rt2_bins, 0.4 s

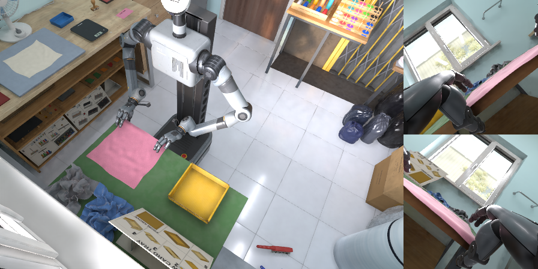R 407 -159 -1, 74 11 -67, 66 11 74, 79, tips 17 -1 124, 28 94 125, 6 94 125, -13 40 67. L 409 132 0, 75 -9 -66, -65 8 -75, 79, tips 17 1 124, 28 -95 125, 6 -95 125, -13 -40 67. Base. Camera 919 627 1274, -48 -24 -84, -55 83 8

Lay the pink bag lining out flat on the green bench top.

0 128 128 136 128 128 128 45 128 128 128 128 128 128 128 128 128 128 128 128 128 128 135 128 128 128 42 128 128 128 128 128 128 128 128 128 128 128 128 128 128 128
